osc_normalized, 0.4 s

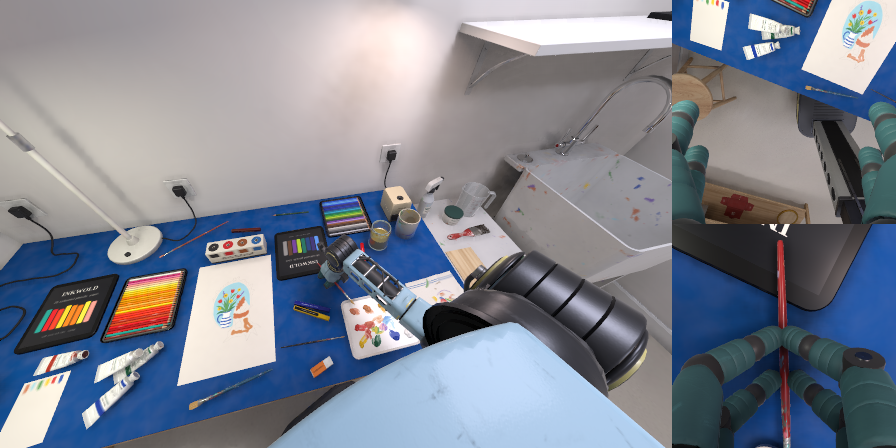R 432 -241 25, 22 1 -98, 7 -100 0, 0, tips 19 -7 130, 19 5 130, -19 10 131, -19 -10 131. L 466 328 524, 0 0 -100, 0 -100 0, 112, tips 19 66 131, 19 -66 131, -19 -66 131, -19 66 131. Base. Head -34 49. Camera 118 -43 731, 54 -37 -75, -56 -83 0

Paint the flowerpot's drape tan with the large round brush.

[-0.002, 0.001, -0.006, 0.000, 0.000, 0.000, 0.87, 0.000, -0.044, 0.010, 0.000, 0.059, 0.012, 0.000, 0.046, 0.007, 0.000, -0.050, 0.008, 0.000, 0.000, 0.000, 0.000, 0.000, 0.000, -1.00, 0.000, 0.000, 0.000, 0.000, 0.000, 0.000, 0.000, 0.000, 0.000, 0.000, 0.000, 0.000, 0.000, 0.000, 0.000, 0.000, 0.000]
